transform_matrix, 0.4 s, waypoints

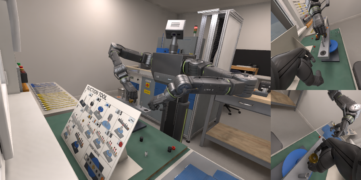R 441 7 973, 0 -2 -100, -19 98 -2, 22, tips 12 15 104, 13 62 105, 6 37 62, -8 34 55, -18 33 49. L 441 210 982, -21 -15 -97, -57 82 0, 17, tips 14 -19 90, 14 -60 92, 5 -37 62, -8 -34 55, -18 -33 50. Base. Camera 992 625 1273, -66 -70 -27, -74 66 8
right matrix: -0.982 -0.189 0.004 0.441 -0.189 0.982 -0.017 0.007 -0.001 -0.017 -1.000 0.973; gripper: 0.022; thumb: 0.012 0.015 0.104; index: 0.013 0.062 0.105; middle: 0.006 0.037 0.062; ring: -0.008 0.034 0.055; little: -0.018 0.033 0.049
left matrix: -0.791 -0.574 -0.212 0.441 -0.553 0.819 -0.154 0.210 0.262 -0.004 -0.965 0.982; gripper: 0.017; thumb: 0.014 -0.019 0.090; index: 0.014 -0.060 0.092; middle: 0.005 -0.037 0.062; ring: -0.008 -0.034 0.055; little: -0.018 -0.033 0.050
base: 0.000 0.000 0.000

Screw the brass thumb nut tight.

right matrix: -0.430 -0.903 -0.001 0.440 -0.903 0.430 -0.004 0.006 0.004 -0.001 -1.000 0.973; little: -0.018 0.033 0.050
left matrix: -0.790 -0.574 -0.213 0.440 -0.553 0.819 -0.155 0.212 0.263 -0.005 -0.965 0.982; thumb: 0.013 -0.019 0.091
